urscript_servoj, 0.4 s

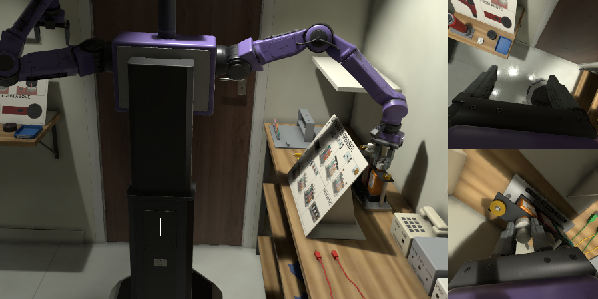R joints 24 121 57 69 23 -58 -56, -93 -763 154, 0 0 -100, 64 77 0, 31. L joints 107 124 125 138 -21 -138 -102, 257 449 453, 41 14 -90, 20 -98 -7, 94. Torso joints 829. Base. Camera -1521 -147 828, 91 -4 -41, -2 -100 5
servoj([0.4155, 2.1157, 0.9867, 1.2040, 0.3982, -1.0161, -0.9773]) # right
rq_move(172) # right
servoj([1.8616, 2.1572, 2.1877, 2.4149, -0.3630, -2.4029, -1.7784]) # left
rq_move(0) # left
set_torso([0.829])
set_base([0.000, 0.000, 0.0000])

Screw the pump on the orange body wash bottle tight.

servoj([0.1998, 2.0417, 1.0111, 1.1983, 0.6613, -1.0512, -0.0478]) # right
rq_move(254) # right
servoj([1.8580, 2.1570, 2.1949, 2.4139, -0.3571, -2.4055, -1.7758]) # left
set_base([0.000, 0.000, -0.0003])
